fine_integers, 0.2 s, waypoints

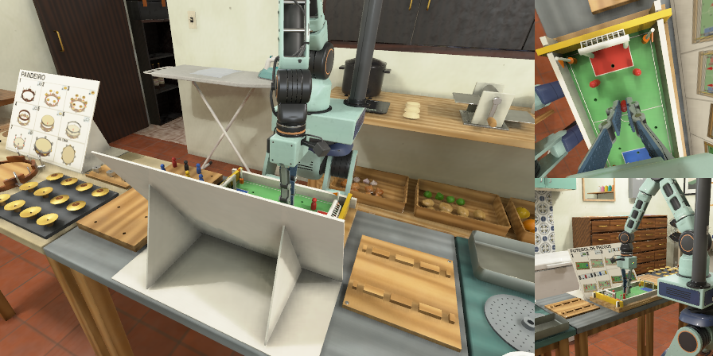R 390 71 877, 1 1 -100, 100 -1 1, 13. Base. Camera 960 275 1296, -79 -36 -50, -42 91 1
38971,7059,87676,22293,22134,133,1264,0,0,0

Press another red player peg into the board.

38962,6959,86976,22309,22144,79,0,-6,22,0
